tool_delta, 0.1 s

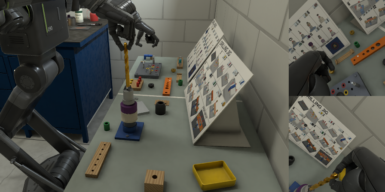R -61 208 741, 10 100 0, 100 -10 1, 1, tips 15 36 124, 16 58 125, 6 45 63, -10 43 56, -22 42 50. L 11 362 1261, 0 100 -1, -99 0 14, 33, tips 15 -14 108, 16 -80 109, 6 -44 74, -10 -41 66, -22 -40 60. Base. Camera 1334, 0 46 89, 100 1 0

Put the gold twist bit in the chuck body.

R499499502500500500499t501510497i502489496m500500500r500500501l500500500 L500500500500500500501t500500500i500500500m500500500r500500499l500500500 B500500500
